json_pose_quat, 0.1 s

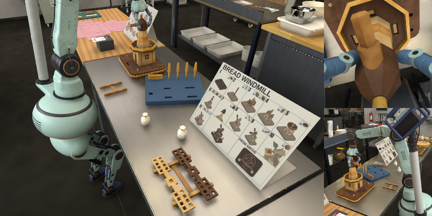R 451 -35 262, 13 -2 -99, 90 41 11, 55, tips 0 -35 147, 31 18 146, -31 18 147. Base. Camera -431 -1072 690, 56 55 -61, 70 -71 0
{"arm": {"position": [0.451, -0.035, 0.262], "rotation": [0.061, 0.542, 0.838, 0.026], "gripper": 0.055, "thumb": [0.000, -0.035, 0.147], "index": [0.031, 0.018, 0.146], "middle": [-0.031, 0.018, 0.147]}, "base": [0.000, 0.000, 0.000]}

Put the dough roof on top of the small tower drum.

{"arm": {"position": [0.451, -0.035, 0.258], "gripper": 0.040, "thumb": [0.000, -0.032, 0.146], "index": [0.029, 0.017, 0.146], "middle": [-0.029, 0.017, 0.146]}}
